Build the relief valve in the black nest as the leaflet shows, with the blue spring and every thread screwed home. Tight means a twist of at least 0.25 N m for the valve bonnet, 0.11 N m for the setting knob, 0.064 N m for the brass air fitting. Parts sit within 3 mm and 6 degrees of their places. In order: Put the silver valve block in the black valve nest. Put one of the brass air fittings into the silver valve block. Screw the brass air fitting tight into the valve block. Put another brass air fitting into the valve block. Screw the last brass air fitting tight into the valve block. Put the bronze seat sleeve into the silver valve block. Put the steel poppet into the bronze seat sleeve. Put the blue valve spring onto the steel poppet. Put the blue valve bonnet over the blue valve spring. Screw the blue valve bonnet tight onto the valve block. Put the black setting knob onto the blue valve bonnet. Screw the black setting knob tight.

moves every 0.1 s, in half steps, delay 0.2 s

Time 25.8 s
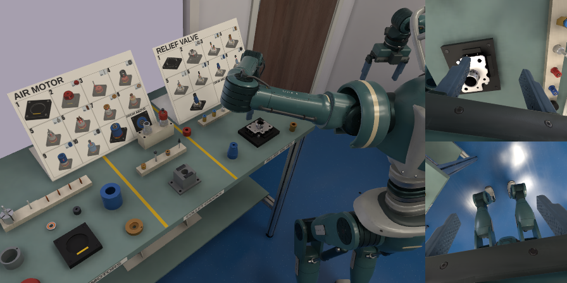C544 R655673513500600500599500511110e728636520 L539709503499600501461498592071e524635432

L480498506500464500496
L480500506500464500500
L480500506502462500497
L481500504500462500500
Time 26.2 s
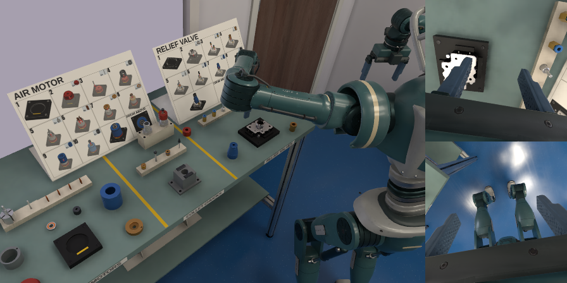C544 R655673513500600500599500511110e728636520 L535709504499600501435499576067e524634432

L481500504500464500500
L480500506500464502500
L480500506500462502496
L480500506500462500500
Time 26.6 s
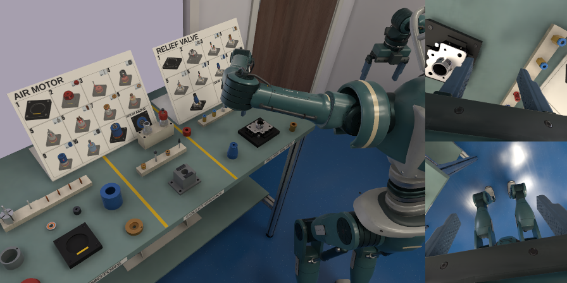C544 R655673513500600500599500511110e728636520 L530710505498600501416498554064e524634433

L480500506500464500497
L480500506500464500500
L480500506502462500500
L481500504502462500500
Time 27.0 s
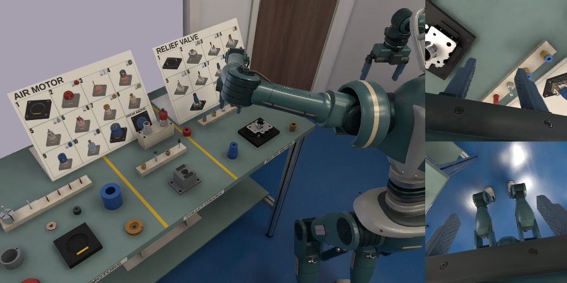C544 R655673513500600500599500511110e728636520 L526710506498600500404498529057e524632435

L481500504500464500496
L481500504500464500500
L481502504500462500497
L481500504500462500500
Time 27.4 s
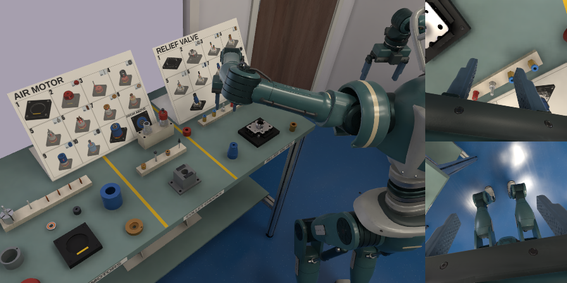C544 R655673513500600500599500511110e728636520 L522710507498600500400498502053e525631435

L480500506500464500500
L480500506500464500500
L481500504500462500496
L481500504500462500500
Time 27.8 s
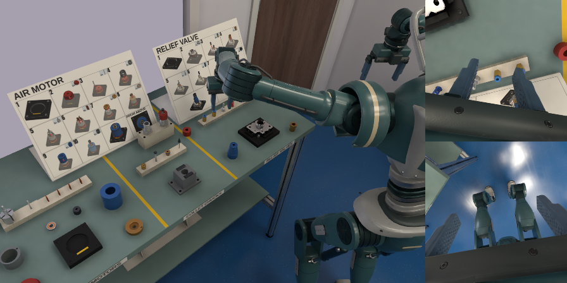C544 R655673513500600500599500511110e728636520 L518710508498600500403498477050e525630437

L481500504500464500497
L480500506500464500500e502500507
L480500506500462500500
L481500504500462500500
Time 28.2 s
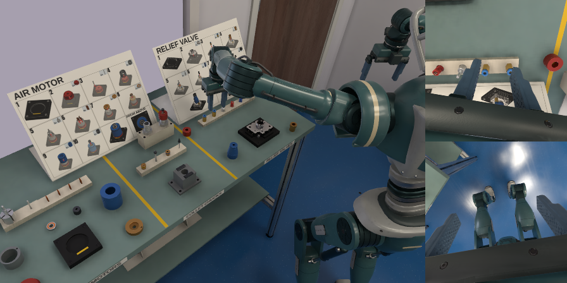C544 R655673513500600500599500511110e728636520 L513710509499600499415499448043e526629439

L480500506500464502496
L483506504500464502500
L483512504500462500500
L483516504500462500500
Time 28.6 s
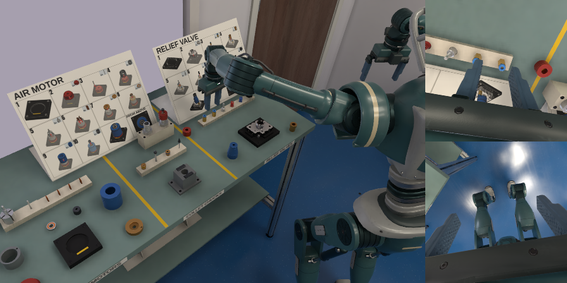C544 R655673513500600500599500511110e728637520 L509710510498600498432498427039e526628442

L483518504500462500500
L483518504500464500500
L483518502502466500497
L487514503502472500500
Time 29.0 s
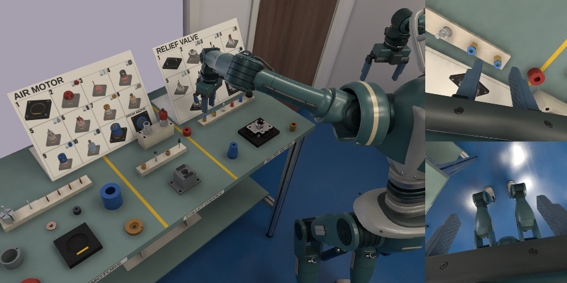C544 R655673513500600500599500511110e728637520 L505714511499600498455498411039e527628445

L491510502500482500500
L496504501500490500500
hold
hold
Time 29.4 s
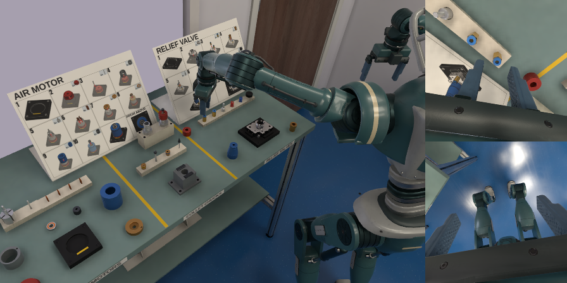C544 R655673513500600500599500511110e728637520 L503716512500600499470499405036e527629447

hold
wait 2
L500508500500500500497
L500516498500500500492
L500524498
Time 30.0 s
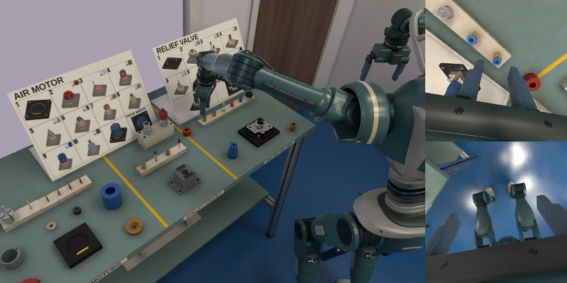C544 R655673513500600500599500511110e728637520 L503717511499600499470499405036e527629447

L500530498
L500532500498502500500
L500530500498502500496
L500522500500500500500
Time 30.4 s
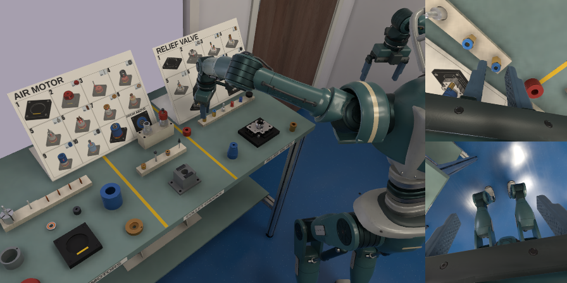C544 R655673513500600500599500511110e728637520 L503723511500600498469498405028e527631449

L500514500
L500508500
hold
hold
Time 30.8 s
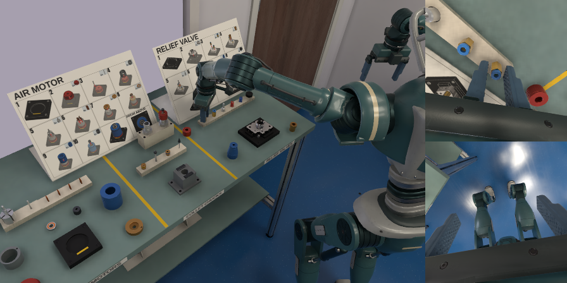C544 R655673513500600500599500511110e728637520 L503726511500600498469498405024e527632451

hold
L500500500500500500494
hold
L500500500500500500494
L500500500500500500494
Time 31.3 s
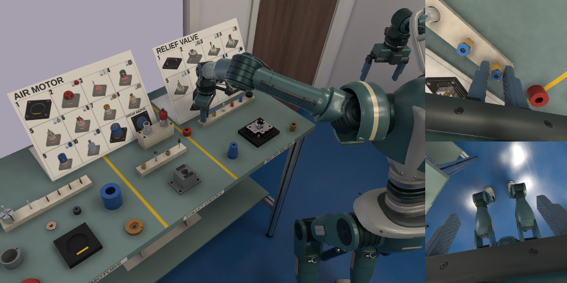C544 R655673513500600500599500511110e728637520 L503726511500600498469498405018e527632451

L500500500500500500494
hold
hold
L500500500500500500495
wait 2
L500494500
L500488500
L500480498
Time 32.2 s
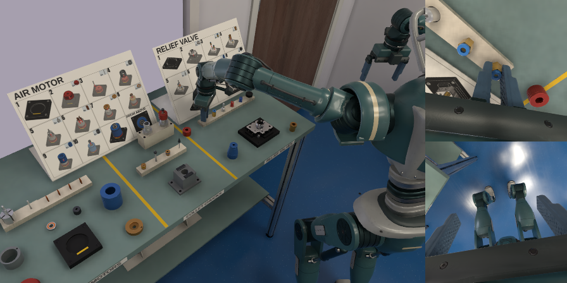C544 R655673513500600500599500511110e728637520 L503726511500600498469498405013e527632451

L502472499500498500500
L515454497500486500500e496484474
L529440492498472500500
L536450488500468500500
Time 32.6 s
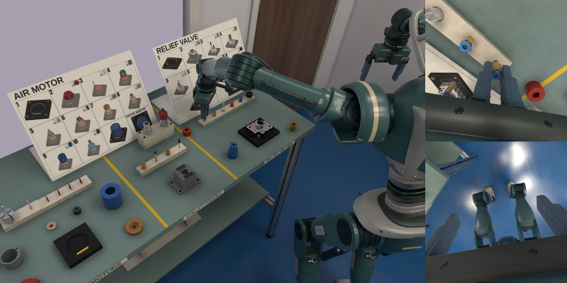C544 R655673513500600500599500511110e728636520 L504721511500600498471498404013e527630447

L538474487500468500500
L542490488498466500500
L545496486498466500500
L546498487500466500500
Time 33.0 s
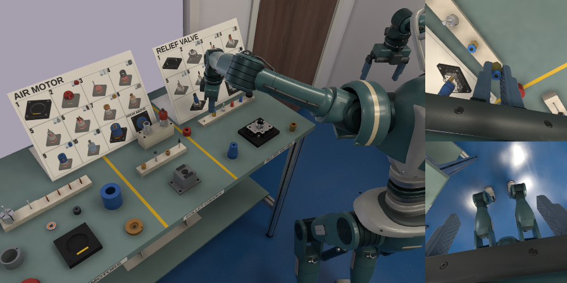C544 R655673513500600500599500511110e728636520 L511712509500600498494498400013e527625441

L548500487500466500500
L546500487500466500500
L545498486500466500500
L545498486500466498500
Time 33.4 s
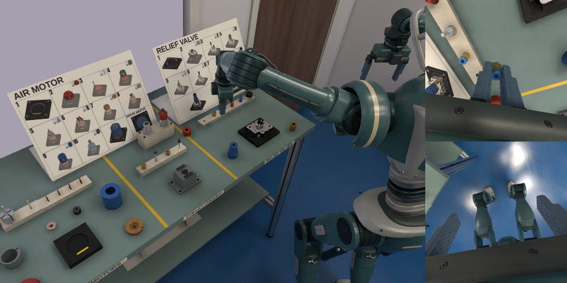C544 R655673513500600500599500511110e728636520 L521712506500600498520498402013e528621439

L545498486500466498500
L546500487500466500500
L547500485498466500500
L546498487500466500500
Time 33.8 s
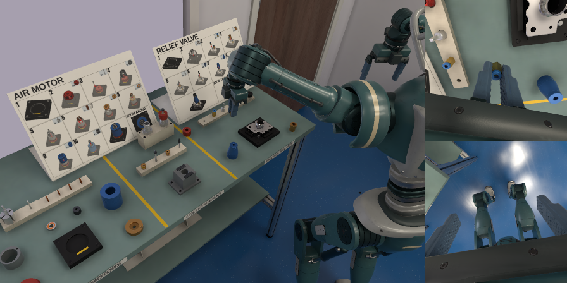C544 R655673513500600500599500511110e728636520 L531712503501600499544498410013e530616439

L545500486500466500500
L542508488500468500500
L538518489500472498500
L527520492500480498500
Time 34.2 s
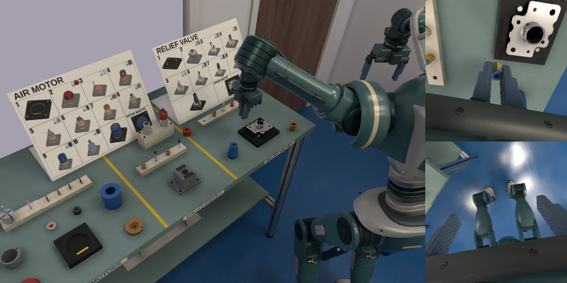C544 R655673513500600500599500511110e728636520 L541712500501600499565498424013e533611440

L516516494500488500500
L509508498
hold
hold
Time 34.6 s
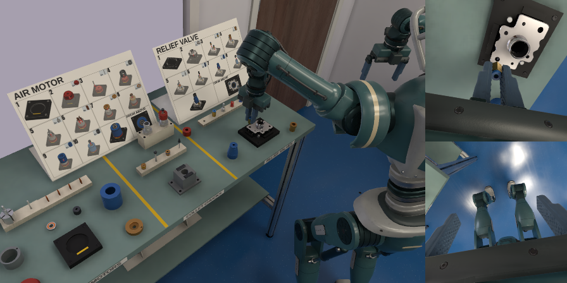C544 R655673513500600500599500511110e728636520 L546716498501600499574498433013e533610443

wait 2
L498504500
L498510501
L500514502
L500512500
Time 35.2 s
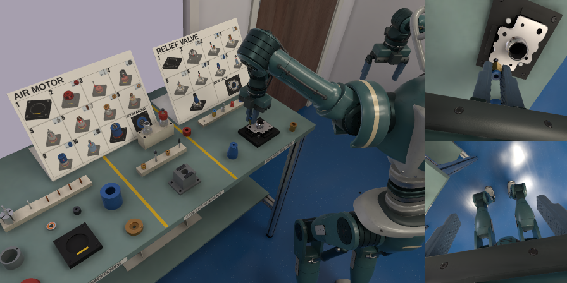C544 R655673513500600500599500511110e728636520 L546716498501600499574498433013e533611444

L500510498
L500508500500500498500
L500506500
L500506500
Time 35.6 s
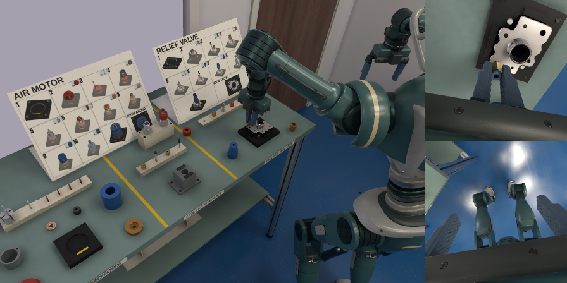C544 R655673513500600500599500511110e728636520 L546719498501600499574498433013e533612445

hold
hold
hold
L498500500500518500505
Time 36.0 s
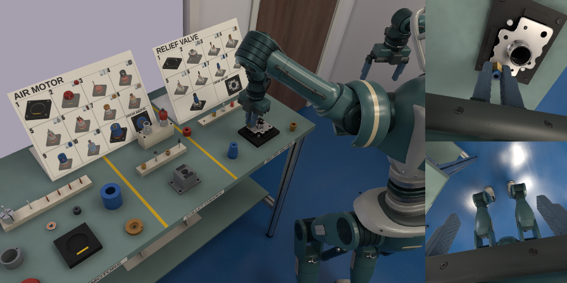C544 R655673513500600500599500511110e728636520 L546720498502600499574498433013e532613445

L498502500500542500500
L498502500500566500500
L498502500500584500500
L498502500500592500500
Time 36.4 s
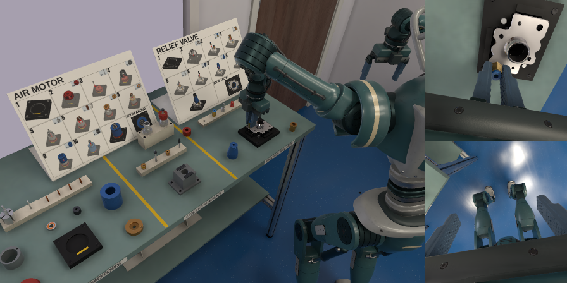C544 R655673513500600500599500511110e728636520 L546720498502600499553498415014e531615444

L498502500500594500500
L498502500500594500500
L498502500500594500500
L498502500500596500500
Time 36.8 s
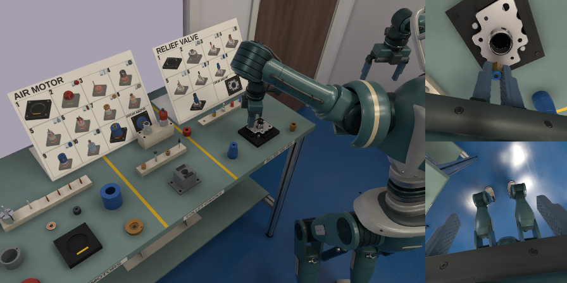C544 R655673513500600500599500511110e728636520 L546720498500600498487498401014e529619441

L500502500500596500500
L500502500500594500500
L500502500500594500500
L500502500500594500500
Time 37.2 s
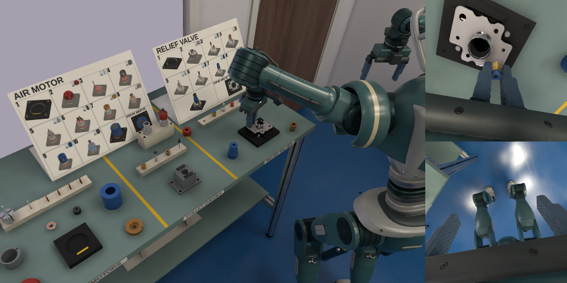C544 R655673513500600500599500511110e728636520 L546720498499600498426498433014e528622439

L500502500500594498500
L500504500500594498500
L500504500500594500500
L500504500500594500500
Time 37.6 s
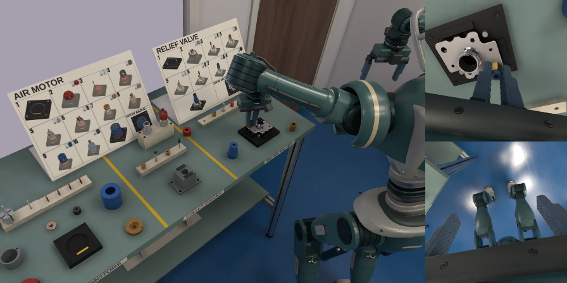C544 R655673513500600500599500511110e728636520 L547720498499600500400499496014e526625437

L500504500500592500500
L500504500500574498500
L500502500500554498500
L500502500500528500500
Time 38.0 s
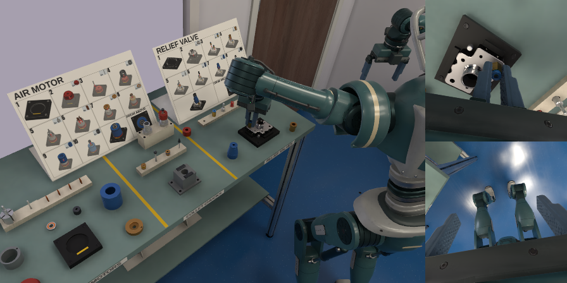C544 R655673513500600500599500511110e728636520 L547720498498600500415498552014e526626437

L500502500500510500500
hold
hold
L500502502500518500500
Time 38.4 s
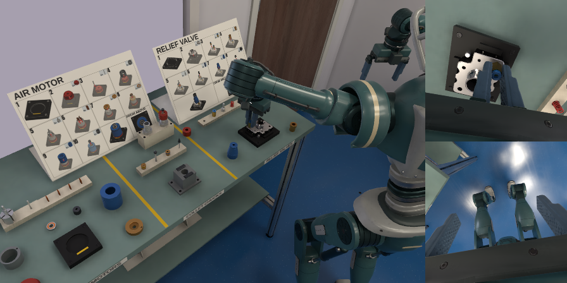C544 R655673513500600500599500511110e728636520 L547720498499600501426499567014e526627436

L500502502500542500500
L500502500500568500500
L500502500500586500500
L500502500500596498500
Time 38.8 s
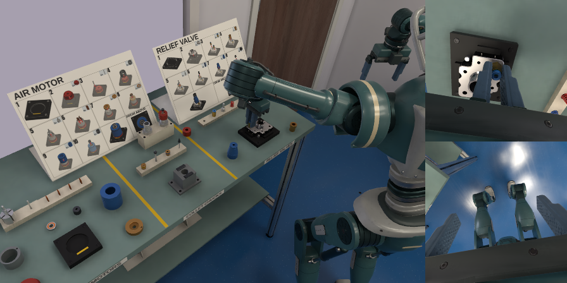C544 R655673513500600500599500511110e728636520 L547720498499600501448499585014e526628436

L500504500500596498500
L500504500500598500500
L500502500500598500500
L500502500500596498500
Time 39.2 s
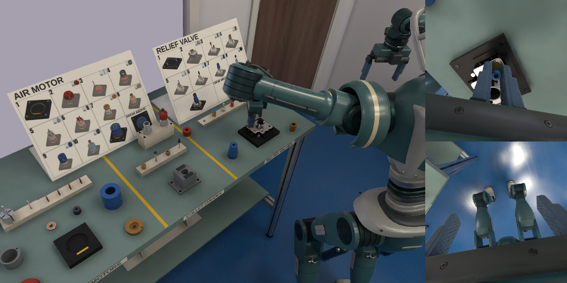C544 R655673513500600500599500511110e728636520 L546720498500600501516499599014e525629435

L500502500500598498500
L500502500500598500500
L500502500500596500500
L500504500500596500500
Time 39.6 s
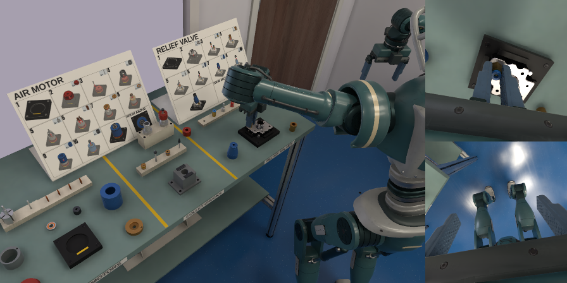C544 R655673513500600500599500511110e728636520 L546720498501600501577498564014e525631435

L500504500500594500500
L500504500500578498500
L498504500500556498500
L500504500500530500500
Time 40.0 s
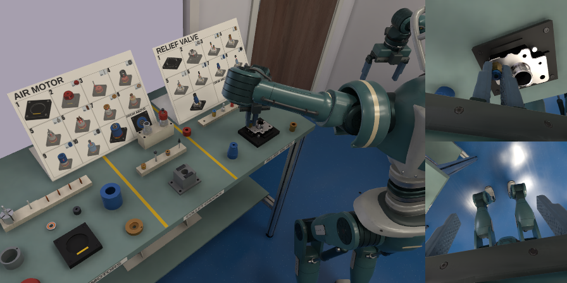C544 R655673513500600500599500511110e728636520 L546720498502600500600498503014e524632434

hold
hold
L500504500500500500515
L500504500500500500506
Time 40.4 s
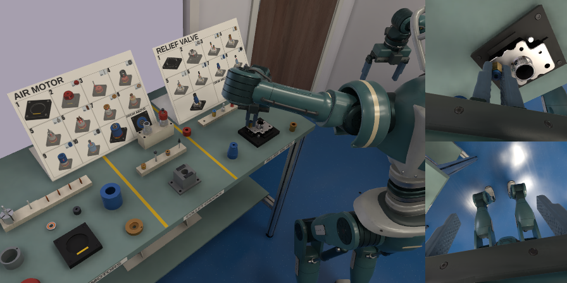C544 R655673513500600500599500511110e728636520 L546720498502600499599498489014e524632434

hold
hold
L500498500
hold
hold
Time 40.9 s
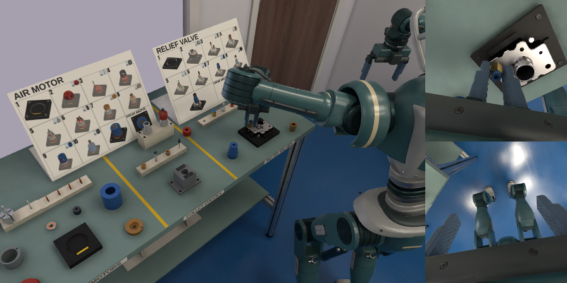C544 R655673513500600500599500511110e728636520 L546721498502600499599498489020e524632435

hold
L500500500500478500500
L500500500500450500500
L500500500500422500500
L500500500500404500500
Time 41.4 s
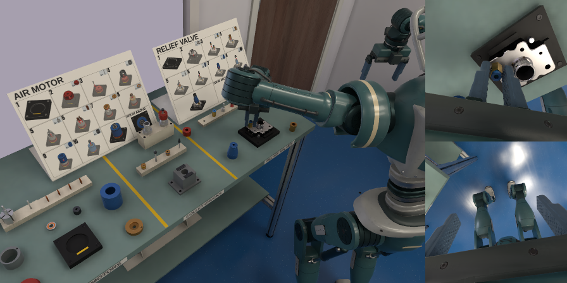C544 R655673513500600500599500511110e728636520 L546720498502600500600498501020e524632434

L500500500500394500500
L500500500500392500500
L500500500500392500500
L498500500500390500500e503488503
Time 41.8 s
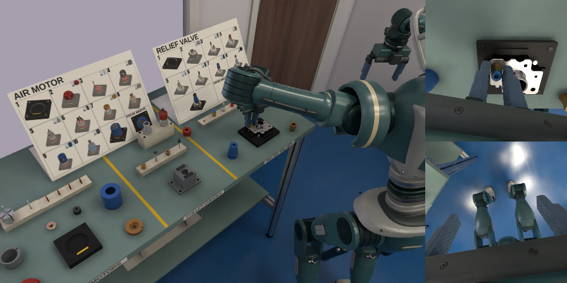C544 R655673513500600500599500511110e728636520 L546720498502600501575498566020e525631434

L498500500500392500500
L500500500500392500500
L502500500500392500500
L500500500498392500500
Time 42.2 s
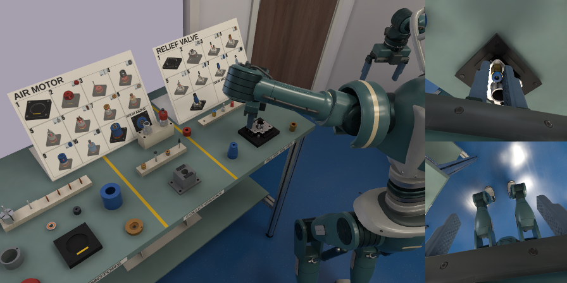C544 R655673513500600500599500511110e728636520 L546720498500600502505498600020e525629435

L500500500498390500500
L500500500500390502500
L500500500500392502500
L500500500500392500500
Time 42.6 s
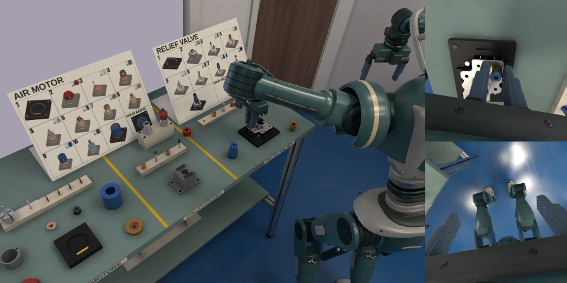C544 R655673513500600500599500511110e728636520 L546720498499600501431499572020e526627436

L500500500500390500500
L500500500500392500500e506484508
L500500500500392500500
L500498500500390500500
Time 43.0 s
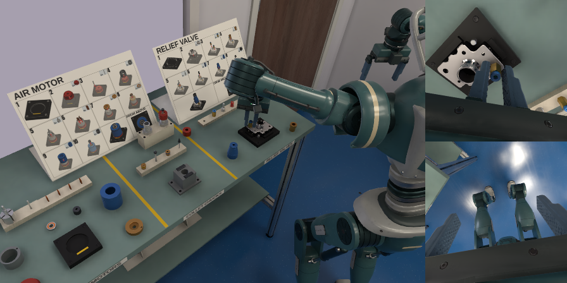C544 R655673513500600500599500511110e728636520 L546720498499600500400499501020e526625437

L502498500500390500500
L500500500500392500500
L500500500498392500500
L500500500498392500500
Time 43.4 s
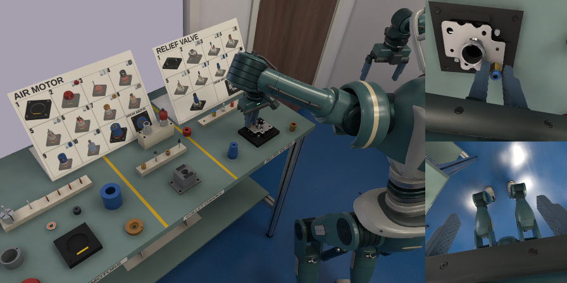C544 R655673513500600500599500511110e728636520 L546720498499600499430499428020e528622439

L500500500500392502500
L500500500500394502500
L500500500500414500500
L500500500500438500500e508486510
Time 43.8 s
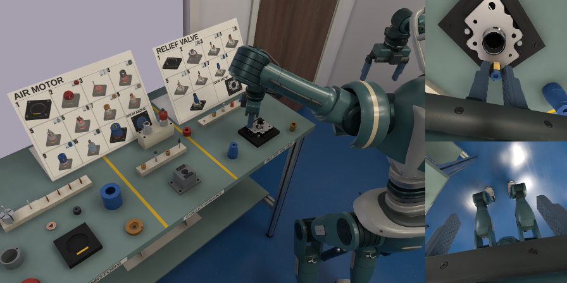C544 R655673513500600500599500511110e728636520 L546720498500600498503498400020e529619441

L500500500500466500500
hold
hold
hold
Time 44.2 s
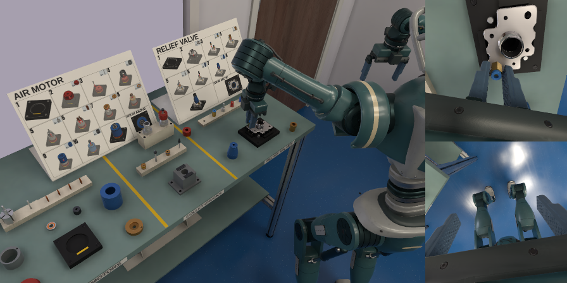C544 R655673513500600500599500511110e728636520 L546720498501600498541498409020e530617442

L500500500500500500496
hold
L500500500500500500496
L500500500500500500496
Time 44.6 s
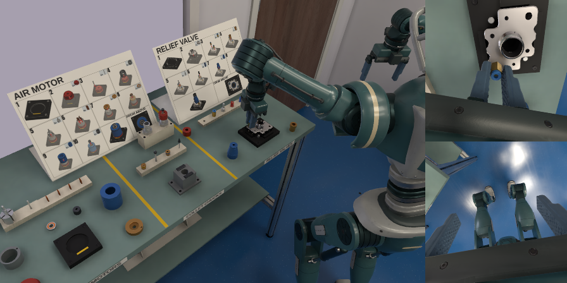C544 R655673513500600500599500511110e728636520 L546720498501600498541498409015e530617442

L500500500500500500496
hold
L500500500500504500496
L500502500500520500500
L500502500500542500500
L500502500500570500500
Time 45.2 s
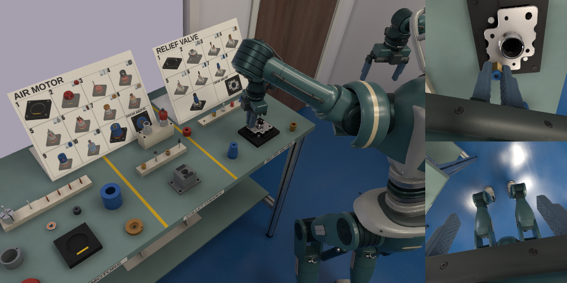C544 R655673513500600500599500511110e728636520 L546720498501600498538498408014e530617442

L500502500500590500500
L500502500500600500500
L500502500500602500500
L500502500500602498500
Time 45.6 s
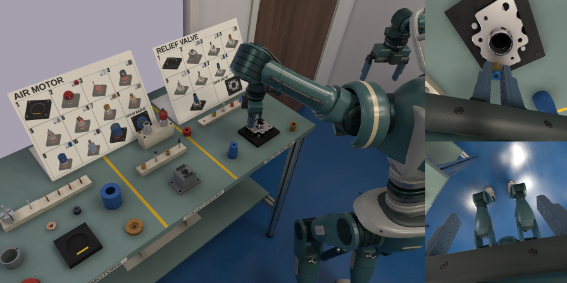C544 R655673513500600500599500511110e728636520 L546720498500600498486498401014e529620440

L500502500500600498500
L500502500500600500500
L500502498500600500500
L500502498500600500500
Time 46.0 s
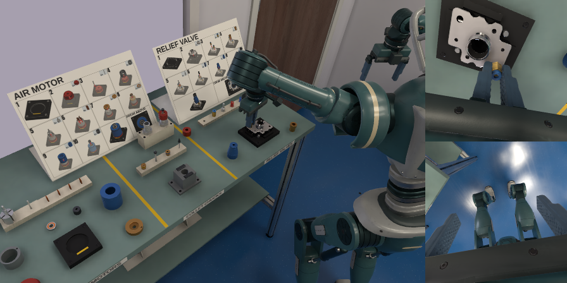C544 R655673513500600500599500511110e728636520 L546720498499600499422499438014e527623438

L500502498500600500500
L500502498500600500500
L500502500500600500500
L500502500500600498500
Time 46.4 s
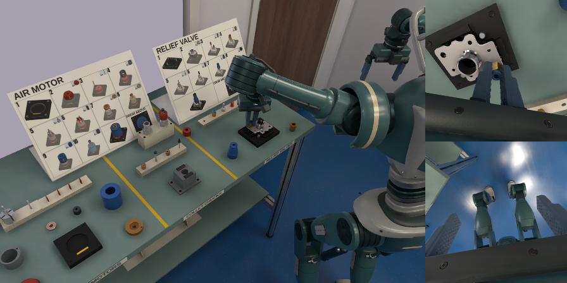C544 R655673513500600500599500511110e728636520 L547720498498600500400498507014e526626437

L500502500500600498500
L500502500500600500500
L500502500500600500500
L500502500500600498500
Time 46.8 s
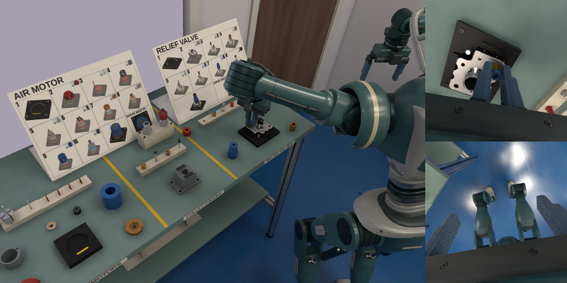C544 R655673513500600500599500511110e728636520 L547720498499600501431499572014e526628436

L500502500500600498500
L498502500500602500500e500502498
L498502500500602500500
L498502500500600500500
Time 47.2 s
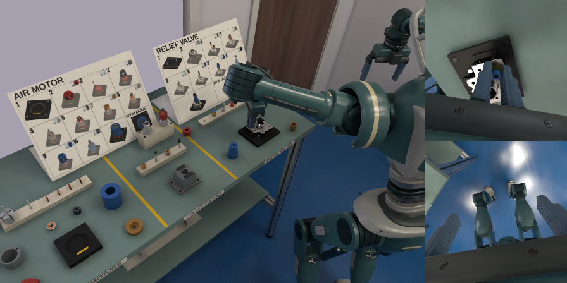C544 R655673513500600500599500511110e728637520 L546720498500600501498499600014e525630435

L500502500500598500500
L500502500500600500500
L500502500500600498500
L500502500500600498500
